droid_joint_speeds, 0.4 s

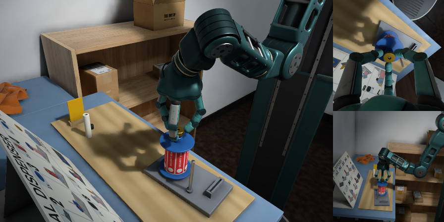R joints 15 12 106 -42 -107 -113, 410 -162 1009, 0 0 -100, 16 99 0, 32, tips 0 -24 152, 21 12 151, -22 12 152. Torso joints 842. Camera 827 84 1344, -72 -48 -51, -57 82 4

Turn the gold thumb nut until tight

[0.28, -0.29, 0.37, 1.09, 0.92, -1.82, 0.82, 0.000, 0.010, 0.003, -0.002, -0.003, 0.005, 0.006, -0.006, 0.002, 0.000]
